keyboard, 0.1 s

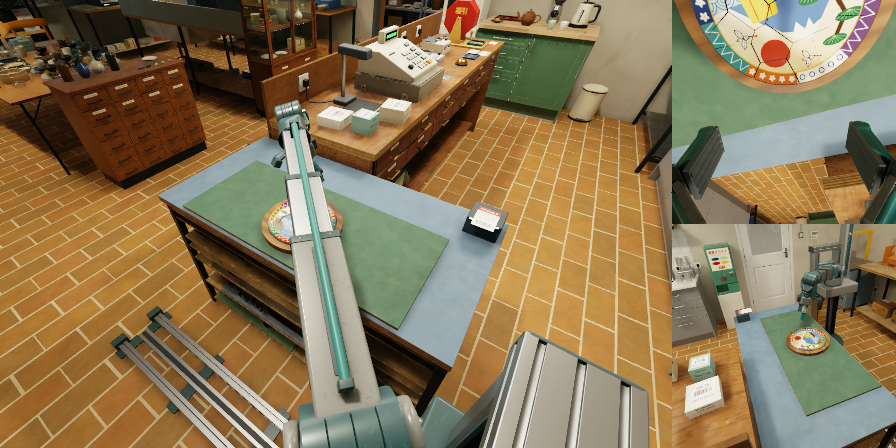R -83 579 872, 20 97 17, -63 -1 77, 96. Base. Camera 1601, 0 68 74, 100 0 0

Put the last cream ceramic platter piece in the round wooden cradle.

esc
